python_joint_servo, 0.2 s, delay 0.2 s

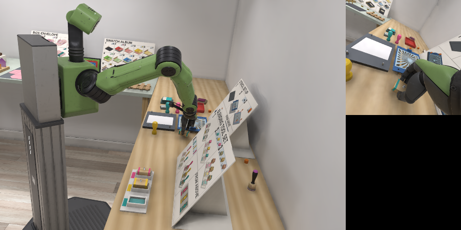R joints -37 132 113 10 112, 483 -276 39, -6 9 -99, 84 55 0, 25, tips 15 27 124, 23 67 125, 7 67 125, -10 41 58. Torso joints 555. Base. Camera -419 -1255 675, 59 71 -39, 79 -61 10
arm.servo_j([-0.649, 2.298, 1.964, 0.171, 1.953])
arm.gripper.move(0.025)
arm.move_thumb(0.015, 0.027, 0.124)
arm.move_index(0.023, 0.067, 0.125)
arm.move_middle(0.007, 0.067, 0.125)
arm.move_ring(-0.010, 0.041, 0.058)
torso.move(0.555)
base.move(0.000, 0.000, 0.000)

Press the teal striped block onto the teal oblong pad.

arm.servo_j([-0.525, 2.300, 1.805, 0.554, 2.064])
arm.gripper.move(0.011)
arm.move_thumb(0.016, 0.043, 0.119)
arm.move_index(0.022, 0.060, 0.123)
arm.move_middle(0.006, 0.059, 0.122)
arm.move_ring(-0.010, 0.042, 0.057)
torso.move(0.560)
